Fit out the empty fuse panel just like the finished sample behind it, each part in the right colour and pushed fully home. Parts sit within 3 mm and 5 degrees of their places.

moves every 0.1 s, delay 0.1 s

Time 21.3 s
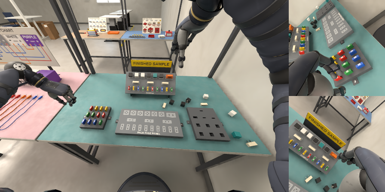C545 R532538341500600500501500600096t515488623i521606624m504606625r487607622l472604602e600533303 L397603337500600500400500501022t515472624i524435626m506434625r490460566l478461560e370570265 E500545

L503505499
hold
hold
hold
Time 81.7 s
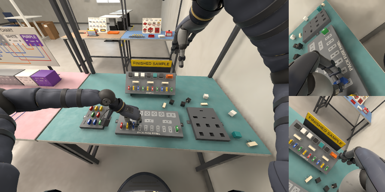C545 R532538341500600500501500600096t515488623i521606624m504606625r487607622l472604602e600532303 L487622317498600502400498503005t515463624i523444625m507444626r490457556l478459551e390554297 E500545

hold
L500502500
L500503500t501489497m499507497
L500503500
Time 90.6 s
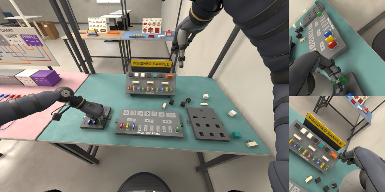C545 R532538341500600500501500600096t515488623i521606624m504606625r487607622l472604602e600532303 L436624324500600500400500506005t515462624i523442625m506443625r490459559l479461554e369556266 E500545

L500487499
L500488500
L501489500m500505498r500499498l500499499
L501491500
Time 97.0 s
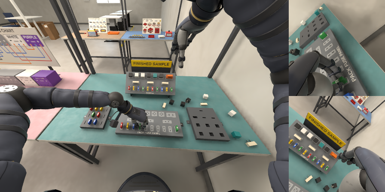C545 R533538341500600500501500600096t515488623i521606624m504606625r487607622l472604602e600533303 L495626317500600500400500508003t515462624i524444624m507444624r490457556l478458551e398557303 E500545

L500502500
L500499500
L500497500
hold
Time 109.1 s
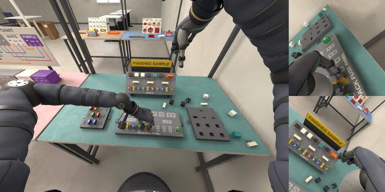C545 R532538341500600500501500600096t515488623i521606624m504606625r487607622l472604602e600532303 L504626316503600501400503505003t515463624i523445624m510445624r490457556l478458551e404554307 E500545

L500509499e501501501
L500510500
L500512500t504470486m496513494
L499513499
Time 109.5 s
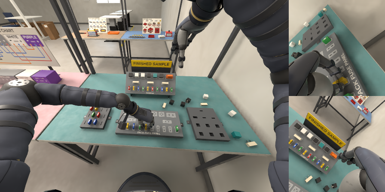C545 R533538341500600500501500600096t515488623i521606624m504606625r487607622l472604602e600533303 L504626317503600502400503505003t515463624i523445624m509445624r490457556l478458551e405554307 E500545

hold
L500513500
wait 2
L500510500
L499507500
L500505500
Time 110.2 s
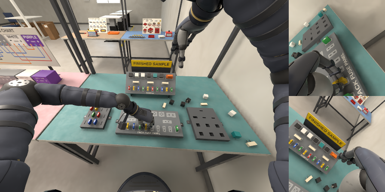C545 R533538341500600500501500600096t515488623i521606624m504606625r487607622l472604602e600533303 L504626317503600502400503505003t515463624i522445624m508445624r490457556l478458551e405554307 E500545

L500502500
L500500499
L500498499
hold
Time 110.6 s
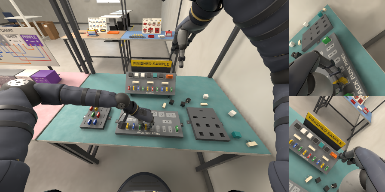C545 R532538341500600500501500600096t515488623i521606624m504606625r487607622l472604602e600532303 L504626316502600501400502505003t515462624i523444624m508444625r490457556l478458551e404554307 E500545

hold
L500498499
hold
Lt503477490i499510496m497511494
L500500499t501492498i500503499m499504499
L500501500t500501500i500499500m500499500
Lt500502500i499498500m501498500
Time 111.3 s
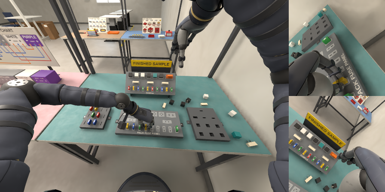C545 R532538341500600500501500600096t515488623i521606624m504606625r487607622l472604602e600532303 L504626316503600501400502505005t515464624i523443625m508444625r490457556l478458551e404554306 E500545

Lt500503500i500497500m501497500
Li500497500
Li500499500
L500499500m499498500r500501504l501502502
L500491499l501502503
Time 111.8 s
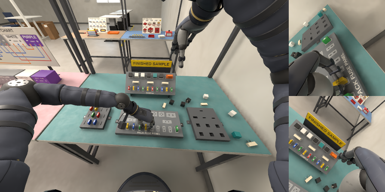C545 R532538341500600500501500600096t515488623i521606624m504606625r487607622l472604602e600532303 L504626316502600501400502505011t515466624i523440625m509440626r490457556l478458551e404554306 E500545

L498483500i501499501m498499500r500502507l500502506
L484481505500500501500t500501500l500501505
L469484510500501502500r499499503e475490484
L460489512r500500502e471494479
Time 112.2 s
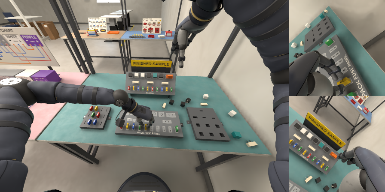C545 R532538341500600500501500600096t515488623i521606624m504606625r487607622l472604602e600532303 L499620317501600501400501505013t515467624i524440626m507439625r490459563l478461557e398551303 E500545

L457494512499500501500r500500502l500500502
L457498512499500501500r500501502
L457500512
L457501512
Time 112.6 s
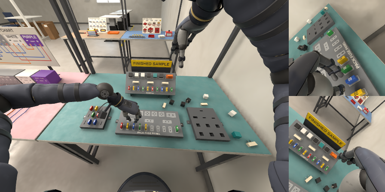C545 R532538341500600500501500600096t515488623i521606624m504606625r487607622l472604602e600532303 L481617323500600501400500506013t515467624i524440626m507439625r490459565l478461559e386552292 E500545

L456501512e480502477
L456501512e482500478
L456501513e484501479
L456500513e486502480
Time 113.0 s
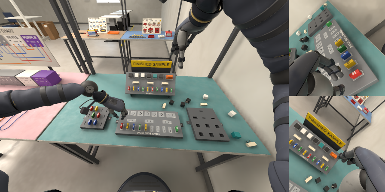C545 R533539341500600500501500600096t515488623i521606624m504606625r487607622l472604602e600533303 L462618328500600501400500506013t515467624i524440626m507439625r490459566l478461560e377554282 E500545

L456500513e489501483
L456501512
L457502512
L461506511
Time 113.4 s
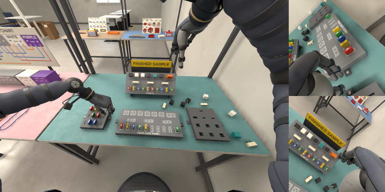C545 R532539341500600500501500600096t515488623i521606624m504606625r487607622l472604602e600533303 L442618333500600500400500506013t515467624i524440626m507439625r490459566l478461560e373555275 E500545

L467509509
L476508507
L485505504
L493502502
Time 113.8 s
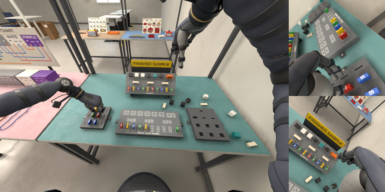C545 R532539341500600500501500600096t515488623i521606624m504606625r487607622l472604602e600533303 L429621337500600500400500506013t515467624i524440626m507439625r490459566l478461560e372556273 E500545

hold
hold
hold
L501502500
L501505499
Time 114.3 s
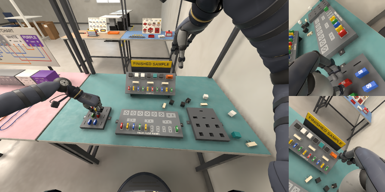C545 R532539341500600500501500600096t515488623i521606624m504606625r487607622l472604602e600533303 L428622337500600500400500506013t515467624i524440626m507439625r490459566l478461560e372556273 E500545

L501508499
L501509500
L500509500
L500508500
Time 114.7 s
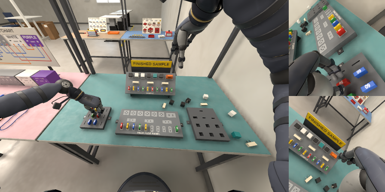C545 R532539341500600500501500600096t515488623i521606624m504606625r487607622l472604602e600533303 L429625337500600500400500506013t515467624i524440626m507439625r490459566l478461560e372558273 E500545

L500506500
L500503500e501497503
L500501499
hold
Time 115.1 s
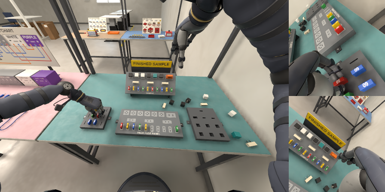C545 R532538341500600500501500600096t515488623i521606624m504606625r487607622l472604602e600532303 L428627337500600500400500506013t515467624i524440626m507439625r490459566l478461560e373556274 E500545

hold
L500500500
Lt500496500i500505500m500505500
Lt500495500i500506500
Lt500495500i500506500m500506500
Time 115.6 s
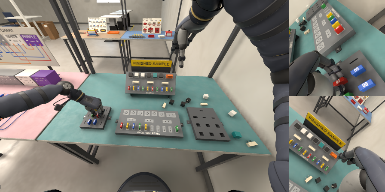C545 R532538341500600500501500600096t515488623i521606624m504606625r487607622l472604602e600532303 L429627337500600500400500506009t515466624i524442626m507442626r490459566l478461560e373556274 E500545

Lt500499500
Lt501495498i499503498m499502498
Lt501490497i499505498m499504498r500500498l501500498
Lt502486495i499505497m499504497r500500497
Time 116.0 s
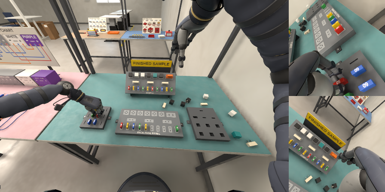C545 R532538341500600500501500600096t515488623i521606624m504606625r487607622l472604602e600532303 L429627337500600500400500506006t515465625i524445626m506444625r490459566l478461559e372556274 E500545

Lm500505498l501499497
Li498506498m500506497r500500497
Li498507498r500500497l501500498
Lt501489497l500500498
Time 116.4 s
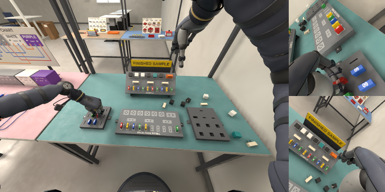C545 R532538341500600500501500600096t515488623i521606624m504606625r487607622l472604602e600532303 L429627337500600500400500506005t515463624i524444626m506444625r490459562l479460556e373556274 E500545

Lr500500497l500500498
L500497500
L500494500t501488496r500499497l500499498
L500491500
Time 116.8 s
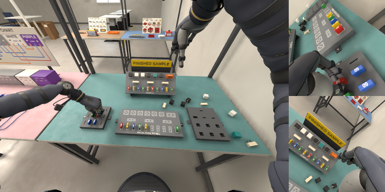C545 R532538341500600500501500600096t515488623i521606624m504606625r487607622l472604602e600532303 L429626337500600500400500506005t515464624i524444626m506444625r490459559l479460554e373556274 E500545

L500489500
L500487500r500499498l500499498
L500487500
L500488500
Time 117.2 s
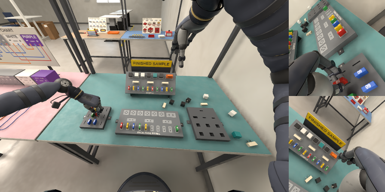C545 R532538341500600500501500600096t515488623i521606624m504606625r487607622l472604602e600532303 L429621337500600500400500506005t515464624i524444626m506444625r490458557l478459552e372555273 E500545

L501490500
L501492500
L500495500
hold
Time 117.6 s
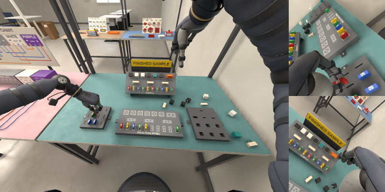C545 R532538341500600500501500600096t515488623i521606624m504606625r487607622l472604602e600532303 L429617337500600500400500506005t515464624i524444626m506444625r490458556l478458551e372554272 E500545

hold
hold
L508498497500499500500
L518496495500497500500
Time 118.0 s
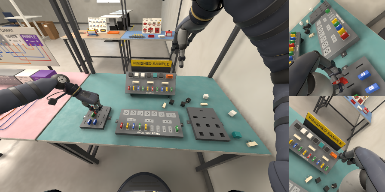C545 R532538341500600500501500600096t515488623i521606624m504606625r487607622l472604602e600532303 L430617337500600500400500505005t515464624i524444626m506444625r490458556l478458551e372554272 E500545

L529494493501496499500
L538494490501496499500
L543496489e505495509
L544499489500499499500e507495514
